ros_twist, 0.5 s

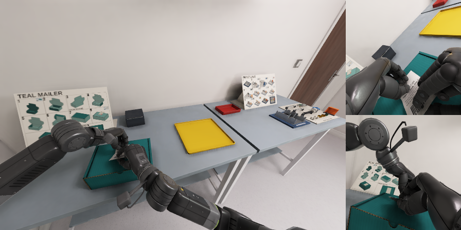R 455 58 122, 60 60 -53, 70 -7 71, 0, tips 15 36 124, 17 52 125, 7 45 63, -11 43 56, -22 42 51. L 525 48 99, 3 -19 -98, -84 52 -13, 7, tips 15 -36 124, 21 -58 125, 4 -59 125, -13 -59 122, -27 -61 109. Base. Head -20 29. Camera 113 -30 506, 79 -30 -54, -34 -94 3

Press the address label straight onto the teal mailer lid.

right_twist: {linear: {x: -0.003, y: 0.002, z: 0.001}, angular: {x: 0.00, y: 0.00, z: 0.00}}
right_gripper: {position: 0.015}
right_thumb: {thumb_x: 0.000, thumb_y: -0.023, thumb_z: 0.000}
right_index: {index_x: -0.002, index_y: 0.017, index_z: 0.000}
right_middle: {middle_x: 0.000, middle_y: -0.001, middle_z: 0.019}
right_ring: {ring_x: 0.001, ring_y: -0.004, ring_z: 0.016}
right_little: {little_x: 0.000, little_y: -0.005, little_z: 0.011}
left_twist: {linear: {x: 0.000, y: 0.000, z: 0.000}, angular: {x: 0.00, y: 0.00, z: 0.00}}
left_gripper: {position: 0.010}
left_thumb: {thumb_x: 0.000, thumb_y: 0.002, thumb_z: 0.001}
left_index: {index_x: 0.000, index_y: 0.000, index_z: 0.000}
left_middle: {middle_x: 0.000, middle_y: 0.000, middle_z: 0.000}
left_ring: {ring_x: 0.000, ring_y: 0.000, ring_z: 0.000}
left_little: {little_x: 0.000, little_y: 0.000, little_z: 0.000}
cmd_vel: {linear: {x: 0.000, y: 0.000}, angular: {z: 0.000}}
head: {pan: 0.00, tilt: 0.00}
